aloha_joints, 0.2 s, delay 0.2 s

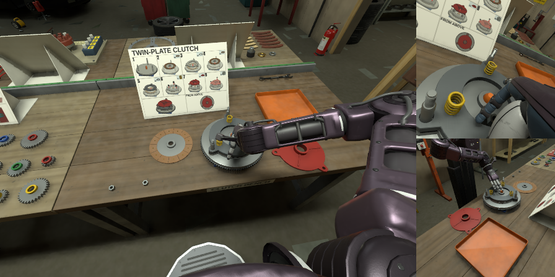R joints 88 58 -117 129 29 -71 122, 455 -184 944, 11 20 -97, 89 -46 1, 81, tips 13 -19 100, 16 43 105, 4 129 86, -14 117 87, -32 103 71. Torso joints 724. Base. Head -13 52. Camera 124 -20 1438, 60 -14 -79, -23 -97 0
[1.544, 1.007, -2.041, 2.253, 0.504, -1.246, 2.124, 1.00, 0.013, -0.019, 0.100, 0.016, 0.043, 0.105, 0.004, 0.129, 0.086, -0.014, 0.117, 0.087, -0.032, 0.103, 0.071, 0.724, 0.000, 0.000, 0.000, -0.231, 0.907]

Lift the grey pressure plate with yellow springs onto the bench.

[1.632, 1.037, -2.080, 2.249, 0.589, -1.184, 1.809, 1.00, 0.013, -0.019, 0.100, 0.016, 0.042, 0.105, 0.004, 0.129, 0.086, -0.014, 0.116, 0.087, -0.032, 0.104, 0.071, 0.724, 0.000, 0.000, 0.000, -0.231, 0.907]
